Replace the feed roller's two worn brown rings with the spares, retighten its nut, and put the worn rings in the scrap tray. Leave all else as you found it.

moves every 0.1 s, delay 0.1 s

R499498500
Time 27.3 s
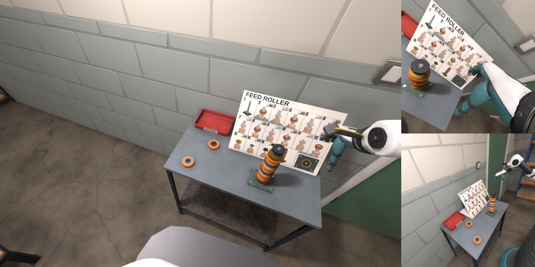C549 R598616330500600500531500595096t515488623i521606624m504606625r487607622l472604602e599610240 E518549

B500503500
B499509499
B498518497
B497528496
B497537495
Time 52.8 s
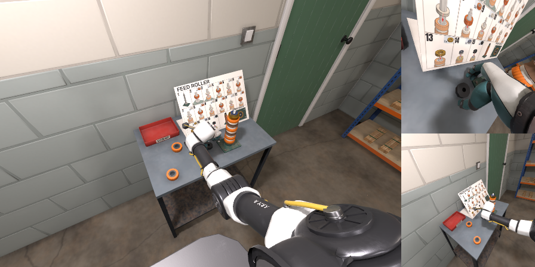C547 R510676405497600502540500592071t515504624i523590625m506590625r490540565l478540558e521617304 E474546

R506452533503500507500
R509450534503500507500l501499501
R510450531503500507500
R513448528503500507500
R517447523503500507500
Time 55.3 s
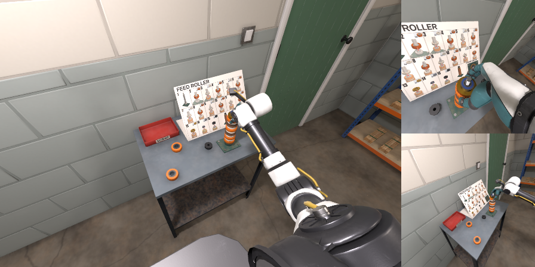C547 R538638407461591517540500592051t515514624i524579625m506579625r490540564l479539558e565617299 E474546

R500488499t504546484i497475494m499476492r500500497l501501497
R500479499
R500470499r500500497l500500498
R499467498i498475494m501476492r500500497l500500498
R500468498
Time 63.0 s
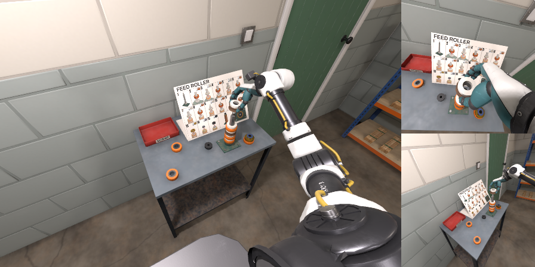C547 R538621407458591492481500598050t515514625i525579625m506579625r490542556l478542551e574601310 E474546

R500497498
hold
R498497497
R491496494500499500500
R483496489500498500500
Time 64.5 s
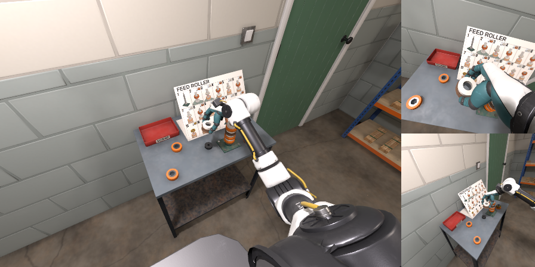C547 R506638388460591487469500595049t515514624i524578625m505579625r490543556l478542551e557620298 E474546

R473545483500496500500
R475544485500496500500
R478545486500495500500
R480546487501495500500
R483543489501496500500
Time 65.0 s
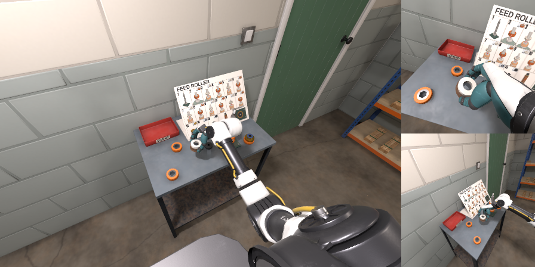C547 R492664380461590482460501592049t515514624i524578625m505579625r490543556l478542551e542628288 E474546

R487537491500497500500
R491530494500498500500
R495524496
R498517498501499500500
R499512498t502531492i498484497m501484496
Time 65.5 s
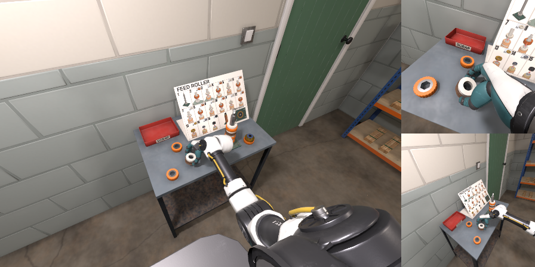C547 R487682376462590481456500590049t515514624i524578625m505579625r490543556l478542551e537629287 E474546

R499505499t500508499i499496499m500496499
R500502499t500499500i500502500m500501500
Rt500497500i500504500m500504500
Rt500493499i500506500m500507500r500500501l500500501
Rt500485499i499515500m500517500r500500503l500498504
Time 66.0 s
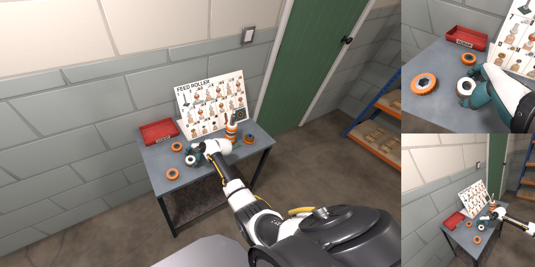C547 R487684377462591481456500590056t515511624i525581625m506581625r490543556l478542551e537629288 E474546

Rt500489500i499510500m500519500r500499503l500499503
Rt500496501i499505500m501517500r500498507l501498505
Ri500499500l500500503
R499498499501498498500t500503500r500500504l500500503
R498497499502494496500m500501500r500500502l500500502
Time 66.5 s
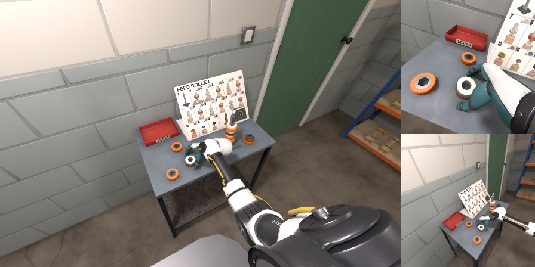C547 R487684377462591481456500590082t515500625i524592626m507602625r490540563l478540556e537629288 E474546

R497495499503491494500m500497500r500500502
R497494499504488493500m500490501l501500501
R497493499506486492500m500489501l501500501
R497494499506486492500
R497494499507486492500
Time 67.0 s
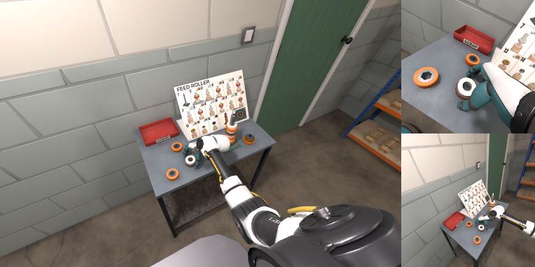C547 R487683376475595482441500581076t515502624i524592626m507595626r490541566l479540558e534628290 E474546

R497494498507486492500l500499501
R498494498506488494500
R498495498505490495500
R499496498504493496500
R499497498503495498500t500505500i500496499m500496499
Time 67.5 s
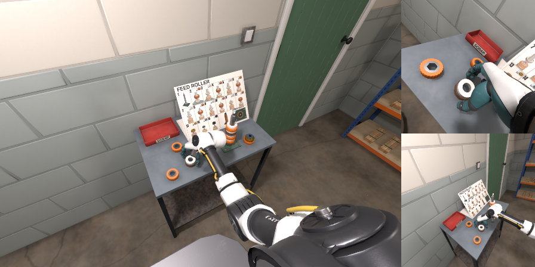C547 R487681376490599488425500566075t515502624i524592626m507591626r490541566l479539560e531627291 E474546

R499497499t500513500i500489499m500488499
R499497499i500488500m500488500
Rt500511500i500487500m500488500
Rt500510500i500488500m500489500
Rt500509500i500495500m500495500
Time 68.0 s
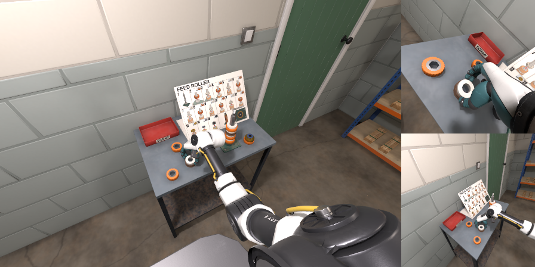C547 R486681376492599490422500563049t515514624i524579625m507579625r490541566l478539560e530627291 E474546

Rt501500500i499500500m500499500
Rt501507499i499497500m499497499r500500499l500501499
R500495499t501513498i499493499m499493498r500500497l501500497
R500488499500499499500t501516497i499492499m500492498l501501497
R498481498500498499500t501518496i499490498m500490497r500500497
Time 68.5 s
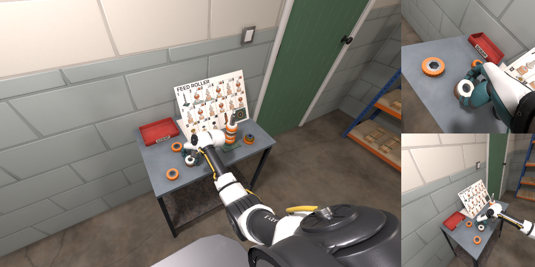C547 R486680376492599490422500563044t515517624i524575626m506576625r490541565l479539558e531627291 E474546

R492477495500495500500i499490498r500500497l501500498
R484479491500491500500t500517497m500490497l500500498
R475484487500488500500m500490498r500500497l500500498
R470490484500487500500
R472497485500488500500t501518497r500501497l500501498
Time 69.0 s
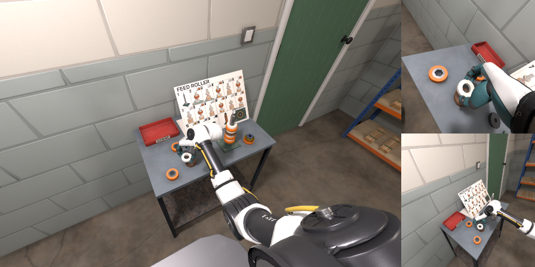C547 R479671373494599489414500551043t515517624i524574625m506575625r490540560l479540554e525626291 E474546

R477503487500491500500
R485506491500494500500
R491505494r500501498l500501498
R496502497
R498500498
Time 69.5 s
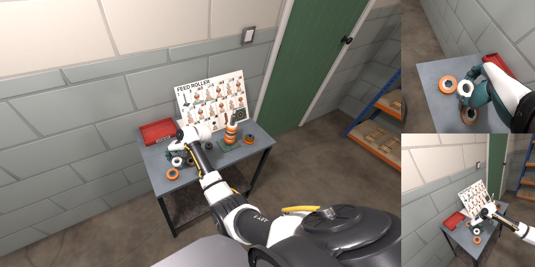C547 R471673368495599489409500541043t515517624i524574625m506575625r490542557l478541552e520626291 E474546

Rr499501499
hold
R499498499500499500500
hold
R500498499
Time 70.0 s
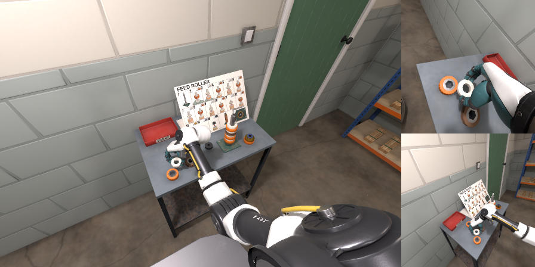C547 R470674368495599489408500540043t515517624i524574625m506575625r490543556l478542551e519626291 E474546

hold
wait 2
R497499492
R494501485
R491504479
R490506477
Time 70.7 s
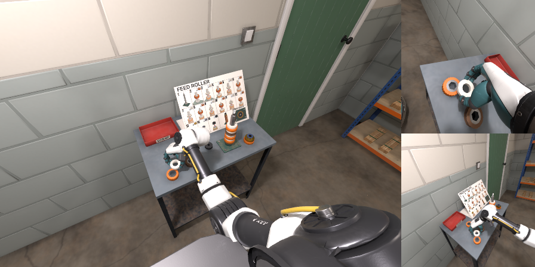C547 R468675363495599489408500540043t515517624i524574625m506575625r490543556l478542551e518627286 E474546

R491508481
R494510487
R497511493
R499509497t500514498i499493499m500493498
R500505499t500505500i500498500m500498500
